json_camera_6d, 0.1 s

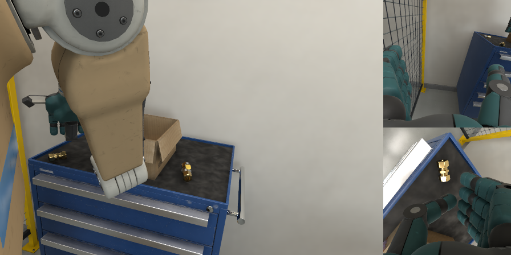R -413 27 776, -33 73 60, -43 -68 59, 4, tips 0 5 174, 43 35 183, 14 35 183, -14 35 183, -43 35 183. L -918 143 472, 22 -23 95, 97 -1 -22, 156, tips 0 97 180, 43 -93 183, 14 -93 183, -14 -93 183, -43 -93 183. Camera 1381, 11 -94 -32
{"right": {"position": [-0.413, 0.027, 0.776], "rotation": [-0.839, 0.064, -0.540, -0.431, -0.682, 0.590], "gripper": 0.004, "thumb": [0.000, 0.005, 0.174], "index": [0.043, 0.035, 0.183], "middle": [0.014, 0.035, 0.183], "ring": [-0.014, 0.035, 0.183], "little": [-0.043, 0.035, 0.183]}, "left": {"position": [-0.918, 0.143, 0.472], "rotation": [-0.057, -0.973, -0.222, 0.975, -0.006, -0.224], "gripper": 0.156, "thumb": [0.000, 0.097, 0.180], "index": [0.043, -0.093, 0.183], "middle": [0.014, -0.093, 0.183], "ring": [-0.014, -0.093, 0.183], "little": [-0.043, -0.093, 0.183]}}

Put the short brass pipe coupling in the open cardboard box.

{"right": {"position": [-0.413, 0.027, 0.776], "rotation": [-0.839, 0.064, -0.540, -0.432, -0.682, 0.590], "gripper": 0.019, "thumb": [0.000, -0.002, 0.175], "index": [0.043, 0.043, 0.184], "middle": [0.014, 0.043, 0.184], "ring": [-0.014, 0.043, 0.184], "little": [-0.043, 0.043, 0.184]}, "left": {"position": [-0.918, 0.143, 0.472], "rotation": [-0.055, -0.974, -0.222, 0.975, -0.005, -0.223], "gripper": 0.156, "thumb": [0.000, 0.097, 0.180], "index": [0.043, -0.093, 0.183], "middle": [0.014, -0.093, 0.183], "ring": [-0.014, -0.093, 0.183], "little": [-0.043, -0.093, 0.183]}}
